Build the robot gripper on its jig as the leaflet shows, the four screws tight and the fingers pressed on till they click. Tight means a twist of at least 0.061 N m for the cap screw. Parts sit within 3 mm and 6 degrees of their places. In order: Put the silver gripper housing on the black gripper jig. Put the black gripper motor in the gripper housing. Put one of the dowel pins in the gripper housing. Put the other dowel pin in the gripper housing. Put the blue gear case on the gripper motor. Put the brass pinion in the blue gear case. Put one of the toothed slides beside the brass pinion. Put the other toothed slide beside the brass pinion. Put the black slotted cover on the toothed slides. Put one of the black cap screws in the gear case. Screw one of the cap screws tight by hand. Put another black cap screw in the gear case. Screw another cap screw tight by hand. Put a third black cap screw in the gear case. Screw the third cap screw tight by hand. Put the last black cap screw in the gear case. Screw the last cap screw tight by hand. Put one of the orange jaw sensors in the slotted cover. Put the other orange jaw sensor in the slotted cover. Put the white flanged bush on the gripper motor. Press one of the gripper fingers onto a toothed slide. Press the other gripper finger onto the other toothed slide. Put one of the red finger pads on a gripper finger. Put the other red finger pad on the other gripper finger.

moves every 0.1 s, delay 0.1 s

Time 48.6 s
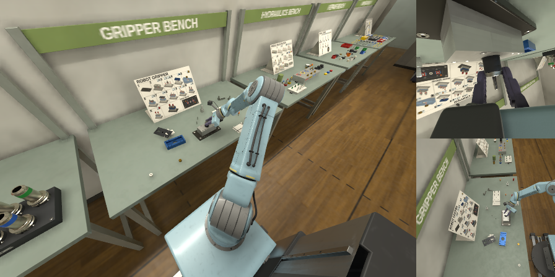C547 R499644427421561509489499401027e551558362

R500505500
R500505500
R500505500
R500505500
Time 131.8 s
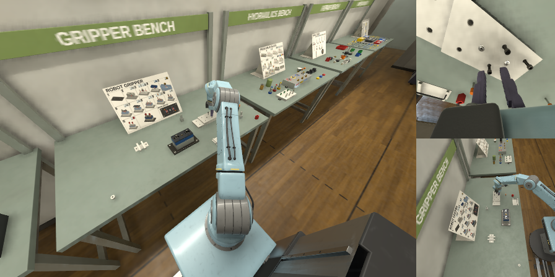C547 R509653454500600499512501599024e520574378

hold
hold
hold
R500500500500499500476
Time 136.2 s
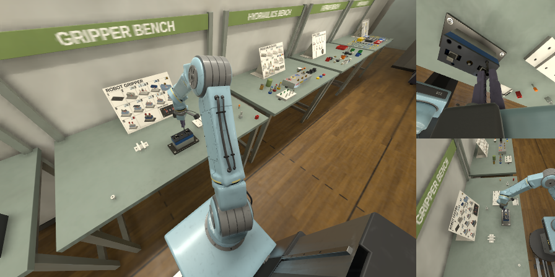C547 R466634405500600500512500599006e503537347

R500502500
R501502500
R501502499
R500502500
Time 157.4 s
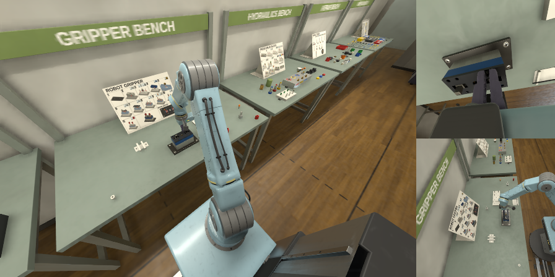C547 R465643405500600500588500547006e494540348

R499500499499509500505
R498500498500469500500
R501500499500450500500
R501500498500446500500
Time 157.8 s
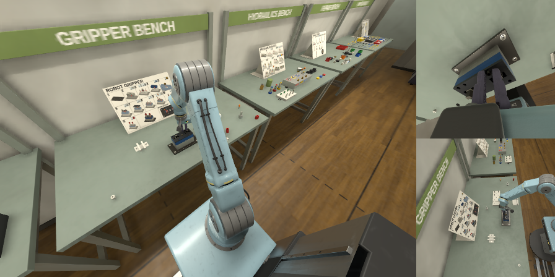C547 R465643405500600499594500533012e493540347

R502500498500447500500
R502500499501447500500
R502500500501447500500
R502500500500455500488
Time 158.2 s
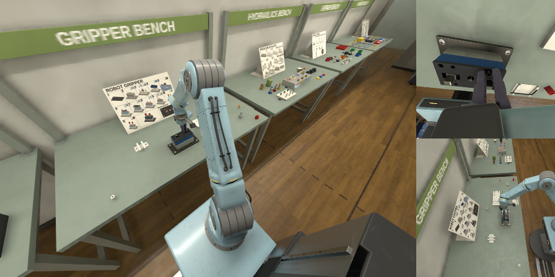C547 R465643404500600499541500591012e500540350

R501500501500492500500
R499500501500532501500
R498500500500550500500
R499500501500553500500
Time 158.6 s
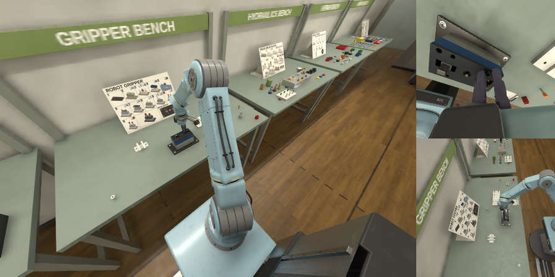C547 R466643404500600500527500596012e501540350

R498500501500553500500
R498500501499553500500
R498499502499553500500
R499499502500545500504
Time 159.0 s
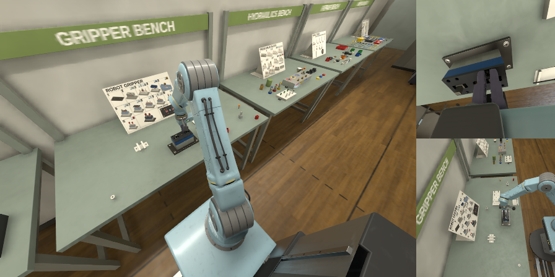C547 R465643405500600499589500546007e494540347

R499499500500508500500
R499500498500468500500
R501500498500450500500
R501500498500447500500
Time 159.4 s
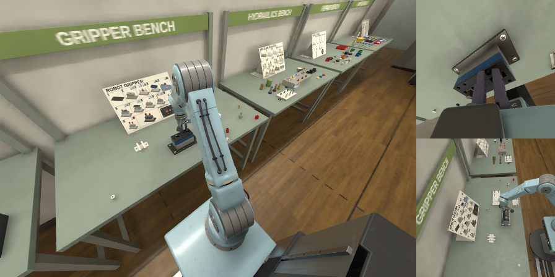C547 R465643405500600499594500533011e492540347

R502500498500447500500
R502500499500447500500
R502500500501447500500
R502500501501454500489
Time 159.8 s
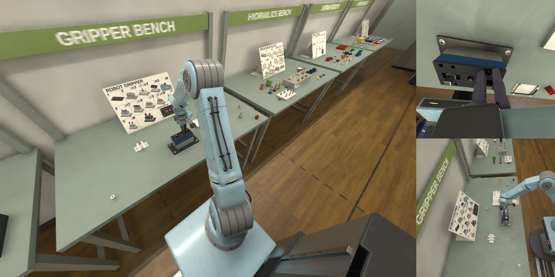C547 R465642404500600499541501591011e500540350

R501500500500492500500
R499500500500532500500
R498500500500550500500
R498500500499553500500
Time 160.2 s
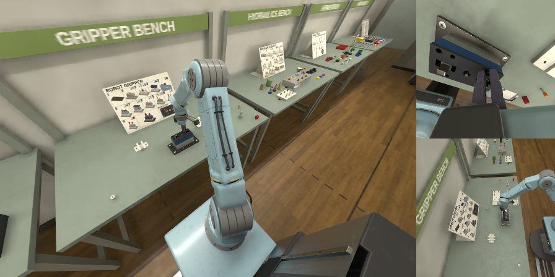C547 R466642404500600500527500596007e501540350

R498500501499554500500
R498500501500554500500
R498500501500553500500e486500495
R499501501500549500500
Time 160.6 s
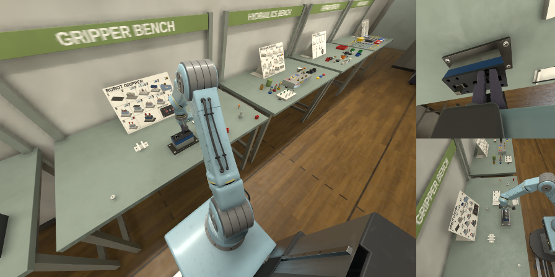C547 R465642405500600500588500547006e493539347

R499501501500531500500
R499501500499511500500
hold
hold
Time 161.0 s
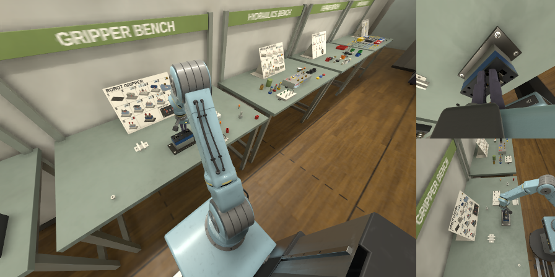C547 R465643405501600499600499501006e490540346

R498501499500477500514
R498502498500454501505
R498502497500446501500
R501500498501446500500
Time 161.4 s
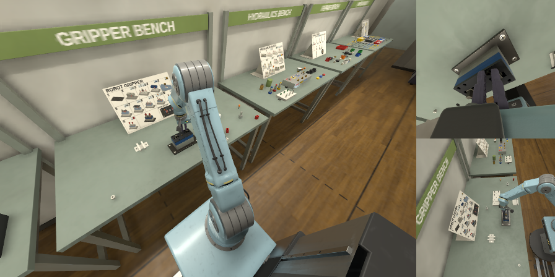C547 R465643405500600499594500533011e493540347

R502499498501446500500
R502500499500447500500
R502500500500448500500
R502500501500455500489
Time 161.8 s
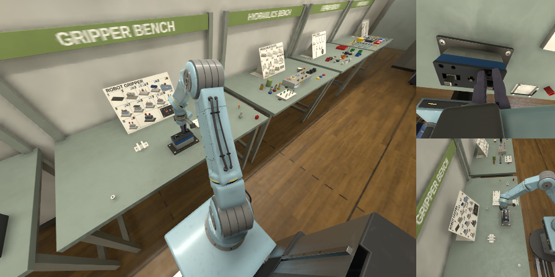C547 R465643404500600499541500591011e500540350

R501500501500492500500
R499500500500531500500
R498500500500550500500
R498500500500554500500
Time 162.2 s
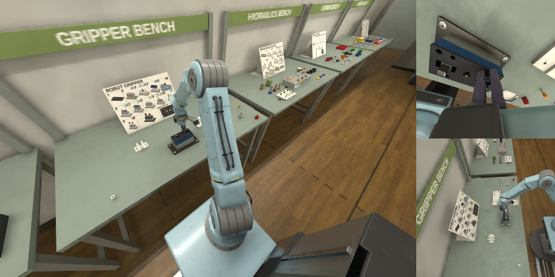C547 R466643404500600500526500596007e501540351

R498500500500554500500
R499500500499553500500
R499500500499554500500
R499500500499547500515
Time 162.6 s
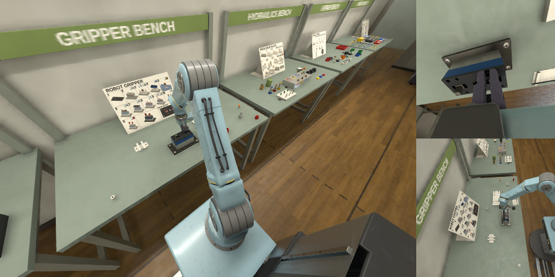C547 R465643405500600500587500549007e494540347

R498500499500509500504
R498500497500470500500
R501500498500452500500
R502500498500447500500
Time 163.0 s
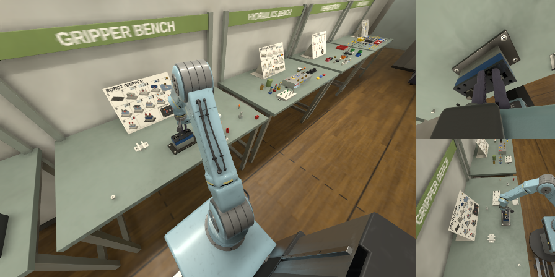C547 R465643405500600500594500534011e492540347

R501500498500447500500
R502500499500447500500
R502500500500447500500
R502500500500455500489
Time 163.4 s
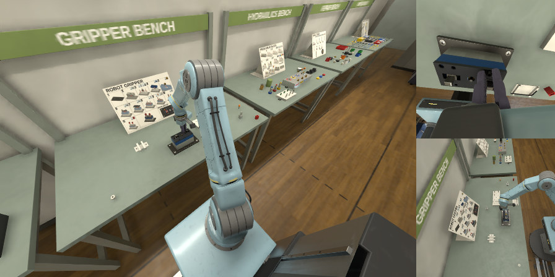C547 R465643404500600499540500592011e500540350

R500500501500492500500
R499500501500532500500
R498500500500550500500e488498494
R498500500500553500500
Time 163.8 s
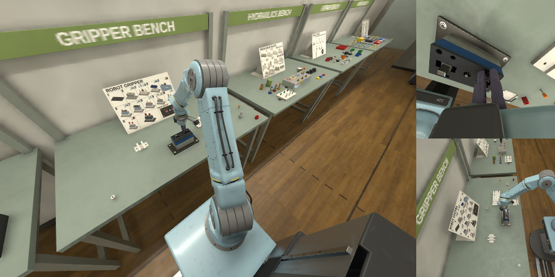C547 R465643404500600499527501596007e501540351

R499500500500554500500
R499500500499553500500
R499500500499553500500
R499500500499547500514
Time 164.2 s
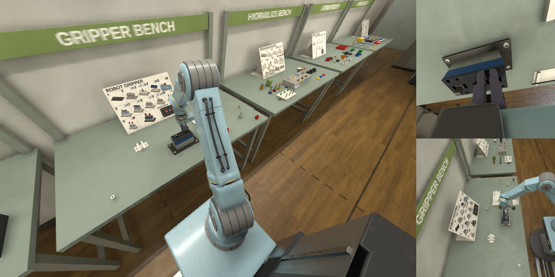C547 R465643405500600500588500548007e495540348

R498500498499510500504
R498500497500469500500
R501500499500450500500
R501500498500447500500
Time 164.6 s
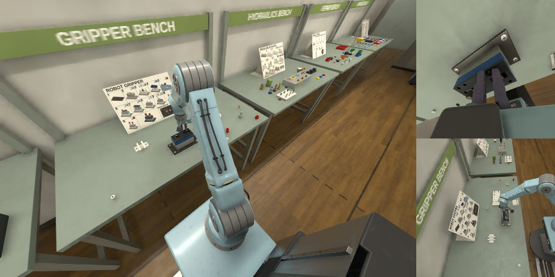C547 R465643404500600500594500534011e493540347

R502500498500447500500
R502500499500448500500
R502500500501448500500
R502500501501455500489
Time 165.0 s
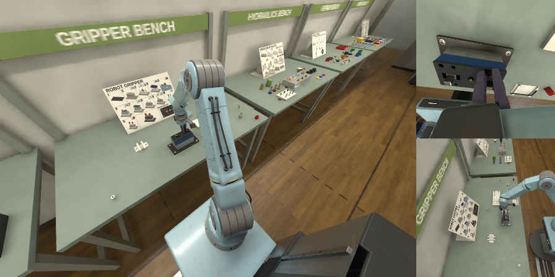C547 R465643404500600499540501591011e500540350

R501500500500491500500
R499500501500531500500
R498500500500551500500
R498500500499554500500
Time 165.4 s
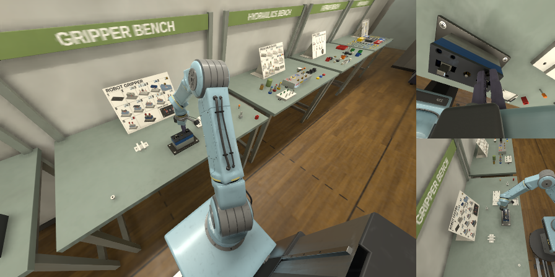C547 R466643404500600500526500597007e501540351

R498500500499554500500
R498500500500554500500
R498500500500553500500
R498500500499546500515
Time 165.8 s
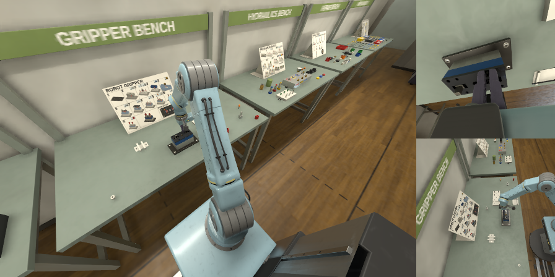C547 R465643405500600500588500548006e494540348

R498500499499509500505
R499500498500470500500
R501500498500451500500
R501500498500447500500
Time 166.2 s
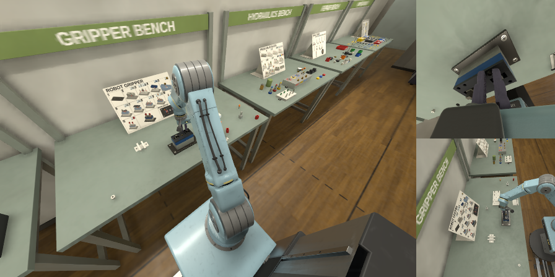C547 R465643405500600500594500534012e492540347

R501500498500447500500
R502500499500447500500
R502500500500447500500
R502500501500455501488e519503508
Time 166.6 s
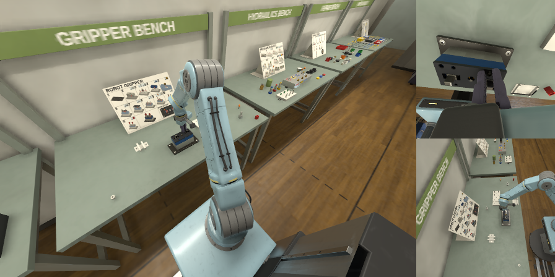C547 R465643404500600499541501591012e499540350

R501500500500492501500
R500500500500531500500
R499500500500551500500
R499500500500554500500
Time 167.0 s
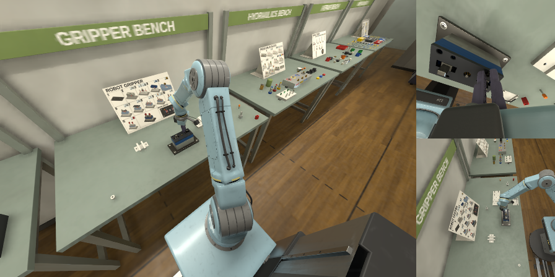C547 R465643404500600499526501597007e502540351

R499500500499554499500
R499500500499555500500
R499500500499555500500
R499500500499547500515
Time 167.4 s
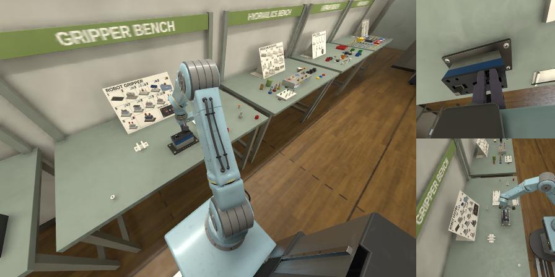C547 R465643405500600500587500549007e495540348

R498500498499510500505
R499500497500470500500
R501500498500451500500
R501499498500447500500
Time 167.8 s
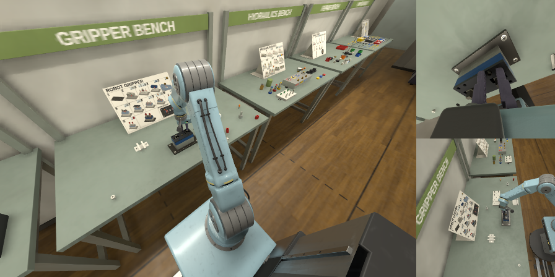C547 R465643404500600500594500534013e493540347

R501500499500448500500
R502500499501447500500
R502500500501447500500
R502500500500451500500
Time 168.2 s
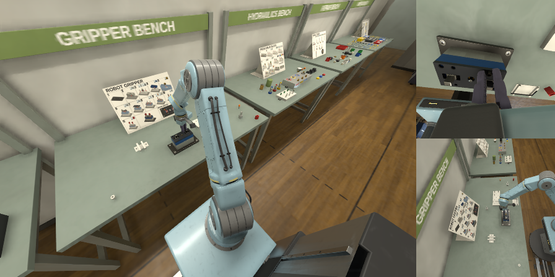C547 R465643404500600499540501591012e500540350

R502500501500470500500
R501500500500490500500
hold
hold
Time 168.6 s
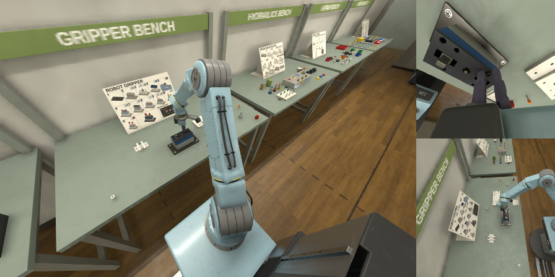C547 R466643404500600499494501600012e504541352

R500500501500523500488
R499499501500545500500
R498499501500553500500
R498499501500553500500
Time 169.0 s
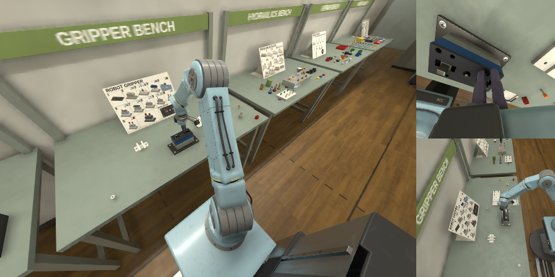C547 R466643404500600499527501596008e501540351

R498499501500553500500
R498499501500553499500
R499499502500553499500
R499499502500546500514e489501496
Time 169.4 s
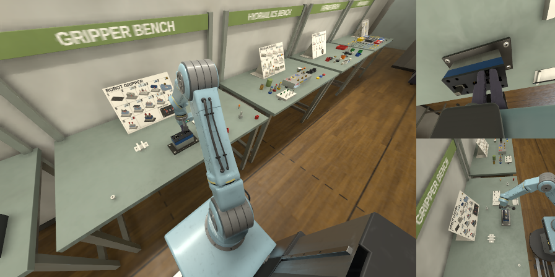C547 R465643405500600500588500547007e494540347

R499499500500508500505
R500500498500469500500
R501501498500450500500
R501500498500447500500
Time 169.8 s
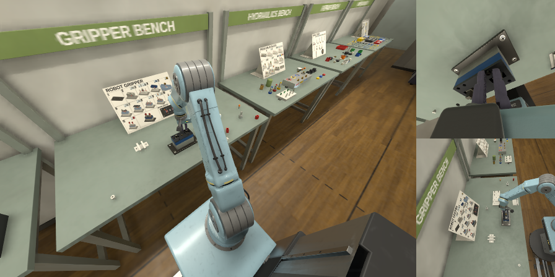C547 R465643405500600500594500533012e493540347

R501500498500447500500
R502500498500447500500
R503500500500447500500
R502500501500454500488
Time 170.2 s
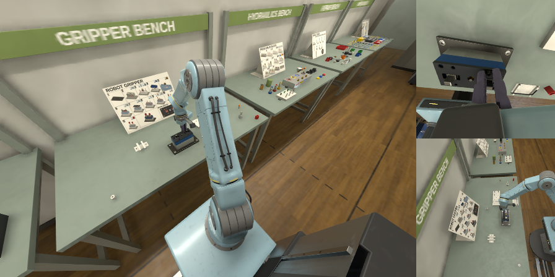C547 R465642404500600499542500591012e500540350

R500500501500492500500
R499500501500532500500
R499500501500550500500
R498500501500553500500
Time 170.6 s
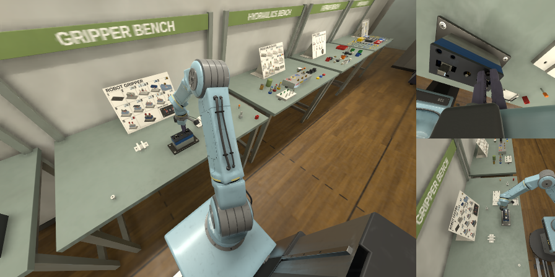C547 R466642404500600499527501596007e502540351

R499500501500553500500
R499500501500553500500
R499500501500553500500
R499500501499546500515
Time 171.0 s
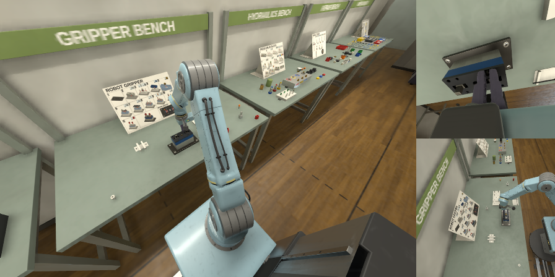C547 R465643405500600500588500547007e494539347

R499500500499508500505
R499501499500468500500
R501500498500450500500
R501500498500447500500
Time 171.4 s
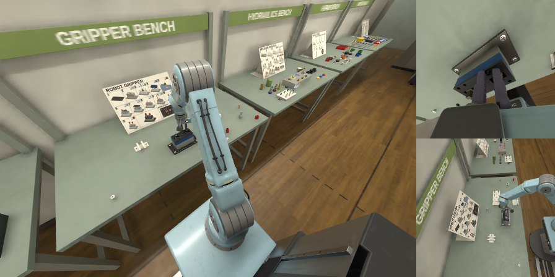C547 R465643405500600499594500533012e493540347

R502500498501447500500
R502500499501448500500
R502499500500447500500
R502500501500454500488
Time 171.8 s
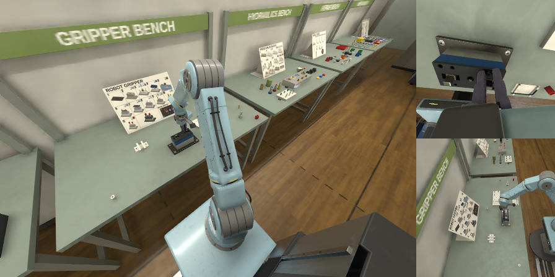C547 R465642404500600500542500591012e500540350

R501501500500492500500
R500501500500532500500
R499501501500550500500e488498495
R498501500500553500500
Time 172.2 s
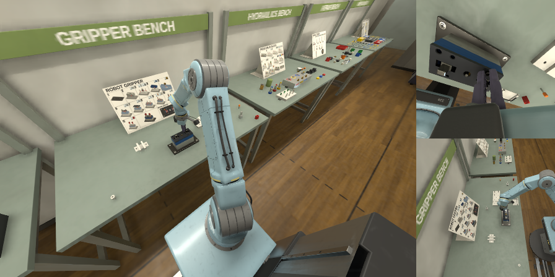C547 R466642404500600500527500596006e501540350

R498501501499554500500
R499501501499554500500
R499500501500553500500
R499500501500546500514
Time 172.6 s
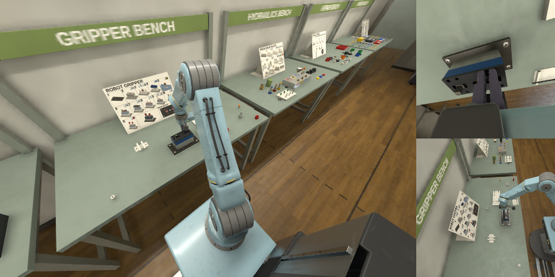C547 R465643405500600499588500547006e495540348

R499500500500508500505
R499500498500468500500
R501500498500450500500
R501500498500447500500
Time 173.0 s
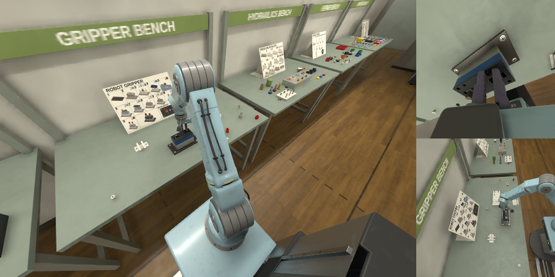C547 R465643405500600500594500533011e493540347

R501500498500447500500
R502500499500448500500
R502500500500447500500
R502500501500454500489
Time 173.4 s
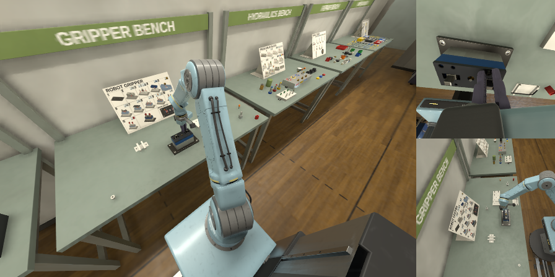C547 R465643404500600499542501591011e500540350

R501500501500491500500
R499500500500531500500
R499500501500550500500
R498500501500553500500
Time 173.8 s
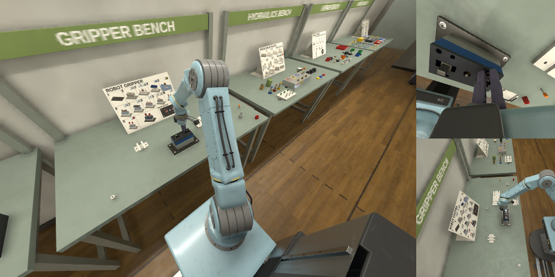C547 R466643404500600499527501596007e502540351

R499500501500554500500
R499500501500554500500
R499500501500552500500
R499500501499545499514
